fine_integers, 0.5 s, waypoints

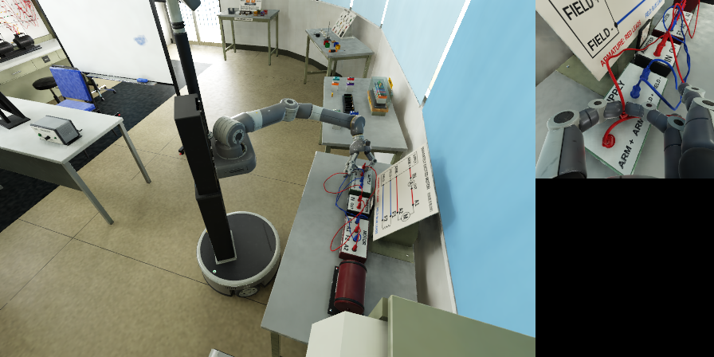R 748 -137 90, -8 -77 -63, -99 11 -1, 1, tips 0 -15 157, 30 95 176, 0 9 160, -30 96 176. Base. Camera -4 -1008 1062, 16 70 -70, 97 -25 -3
74842,-13658,8954,15862,-17751,7565,142,0,-1527,15670,3034,9540,17577,0,945,15959,-3034,9609,17589,0,0,0

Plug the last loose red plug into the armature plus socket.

75023,-12097,10210,15920,-17729,7475,2880,0,-2793,15829,3034,12517,15651,0,2615,15993,-3034,12302,15750,1,-3,4
